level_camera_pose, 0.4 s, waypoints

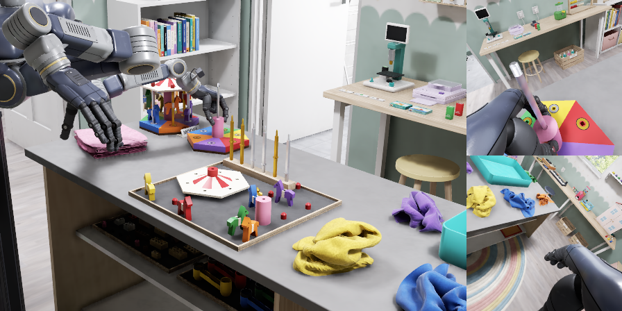R -264 431 1227, 1 100 0, 93 -1 -37, 96, tips 15 -12 123, 21 106 124, 4 106 125, -13 107 122, -28 104 102. L -40 727 2283, 26 92 -29, -77 2 -63, 33, tips 16 -22 124, 24 -70 125, 7 -71 125, -10 -43 56, -22 -42 51. Base. Camera 816, 1 35 94, 100 -2 0
R434608557501600500593499463096t500500500i500500500m500500500r500500500l500500500 L490682821526592471423502437033t500500500i500500500m500500500r500500500l500500500 B500500500

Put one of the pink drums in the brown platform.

R434608557500600500593500464096 L490682821525592471423501437041t500504500i500495500m500496500l501501501
